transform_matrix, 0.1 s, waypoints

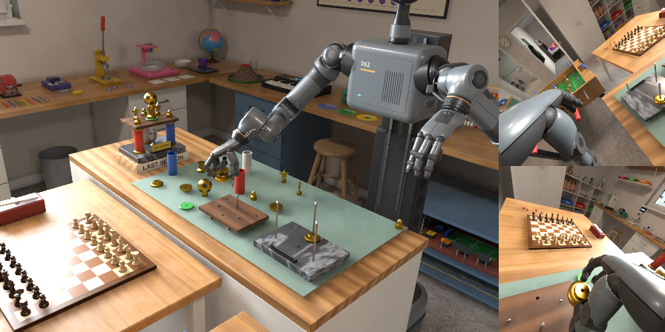R 624 -249 133, 16 19 -97, 70 -72 -2, 25, tips 17 18 108, 26 74 109, 6 45 65, -14 43 57. L 482 368 354, 0 0 -100, -100 0 0, 96, tips 17 13 122, 29 -106 123, 6 -107 125, -18 -107 121. Base. Camera 1521 832 799, -63 -66 -40, -73 68 2
right matrix: 0.697 0.698 0.165 0.624 0.671 -0.716 0.193 -0.249 0.252 -0.024 -0.967 0.133; gripper: 0.025; thumb: 0.017 0.018 0.108; index: 0.026 0.074 0.109; middle: 0.006 0.045 0.065; ring: -0.014 0.043 0.057
left matrix: 0.000 -1.000 -0.001 0.482 -1.000 0.000 0.000 0.368 0.000 0.001 -1.000 0.354; gripper: 0.096; thumb: 0.017 0.013 0.122; index: 0.029 -0.106 0.123; middle: 0.006 -0.107 0.125; ring: -0.018 -0.107 0.121
base: 0.000 0.000 0.000

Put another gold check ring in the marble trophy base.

right matrix: 0.649 0.746 0.149 0.623 0.715 -0.666 0.213 -0.224 0.258 -0.032 -0.966 0.140; gripper: 0.011; thumb: 0.018 0.025 0.107; index: 0.026 0.067 0.107; middle: 0.006 0.045 0.064; ring: -0.013 0.043 0.057
left matrix: 0.000 -1.000 -0.001 0.482 -1.000 0.000 -0.001 0.368 0.001 0.001 -1.000 0.354
